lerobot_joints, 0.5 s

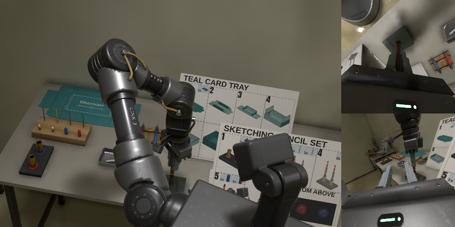R joints 44 3 -93 125 22 -42 -148, 318 223 925, 32 95 0, 95 -32 -1, 34. L joints -49 138 34 126 -53 10 -49, 429 346 851, 1 0 -100, 52 85 0, 13. Torso joints 609. Base. Camera -545 -5 1950, 71 28 -65, 43 -90 9
{"right_j1.pos": 44.0, "right_j2.pos": 3.4, "right_j3.pos": -92.9, "right_j4.pos": 124.5, "right_j5.pos": 21.8, "right_j6.pos": -42.1, "right_j7.pos": -148.3, "right_grip.pos": 31, "left_j1.pos": -48.7, "left_j2.pos": 137.6, "left_j3.pos": 33.9, "left_j4.pos": 125.9, "left_j5.pos": -53.0, "left_j6.pos": 9.8, "left_j7.pos": -49.3, "left_grip.pos": 12, "t1.pos": 609.3, "forward.pos": 0.0, "left.pos": 0.0, "turn_left.pos": 0.0}

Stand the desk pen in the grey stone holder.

{"right_j1.pos": 44.0, "right_j2.pos": 3.4, "right_j3.pos": -92.9, "right_j4.pos": 124.5, "right_j5.pos": 21.7, "right_j6.pos": -42.1, "right_j7.pos": -148.2, "right_grip.pos": 31, "left_j1.pos": -48.7, "left_j2.pos": 137.5, "left_j3.pos": 33.9, "left_j4.pos": 125.8, "left_j5.pos": -52.9, "left_j6.pos": 9.9, "left_j7.pos": -49.4, "left_grip.pos": 37, "t1.pos": 609.2, "forward.pos": 0.0, "left.pos": 0.0, "turn_left.pos": 0.0}
